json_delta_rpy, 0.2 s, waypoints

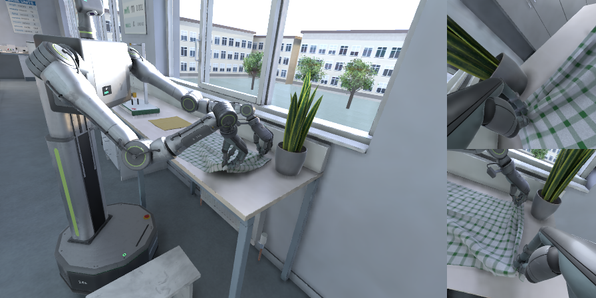R 717 -190 961, -30 8 -95, 80 56 -21, 0, tips 12 54 146, 26 57 149, 5 68 149, -15 57 145, -33 60 130. L 903 93 895, 13 12 -98, -76 64 -3, 0, tips 18 -47 147, 27 -62 149, 8 -60 150, -15 -57 145, -32 -59 130. Camera 738 -1000 1380, -4 91 -41, 99 8 9

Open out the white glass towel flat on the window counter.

{"right": {"position": {"x": -1.9, "y": -3.1, "z": 1.9}, "rotation": {"roll": 8.8, "pitch": 6.2, "yaw": -2.5}, "thumb": {"thumb_x": 10.2, "thumb_y": 35.4, "thumb_z": -18.9}, "index": {"index_x": -4.0, "index_y": -21.6, "index_z": -10.6}, "middle": {"middle_x": 0.6, "middle_y": -12.2, "middle_z": -5.3}, "little": {"little_x": 0.4, "little_y": 0.2, "little_z": -0.1}}, "left": {"position": {"x": 2.4, "y": 2.2, "z": 21.4}, "rotation": {"roll": 0.0, "pitch": 0.1, "yaw": 0.0}, "thumb": {"thumb_x": 4.6, "thumb_y": -36.4, "thumb_z": -18.8}, "index": {"index_x": -4.3, "index_y": 20.8, "index_z": -10.6}, "middle": {"middle_x": -2.6, "middle_y": 12.1, "middle_z": -7.1}, "ring": {"ring_x": 0.0, "ring_y": 0.1, "ring_z": 0.0}, "little": {"little_x": 0.1, "little_y": 0.0, "little_z": 0.0}}}
